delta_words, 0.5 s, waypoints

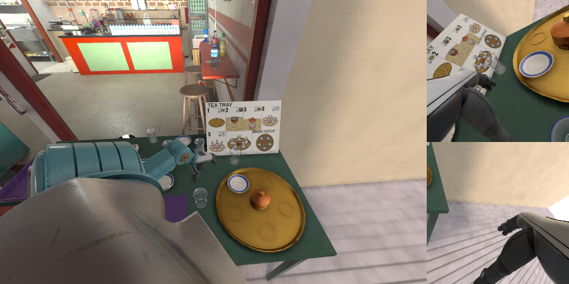R 446 463 -86, 0 100 0, 79 0 62, 96, tips 15 -12 123, 21 106 124, 4 106 125. L -38 582 448, 0 100 0, -66 0 -75, 96, tips 15 20 119, 21 -113 120, 4 -114 121. Base. Head 52 42. Camera 673, 0 67 74, 100 0 0

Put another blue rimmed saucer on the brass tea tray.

R tipaway 0 L left 206 down 20 near 8 cw 2t500500500i500499499m500500499 B500500500
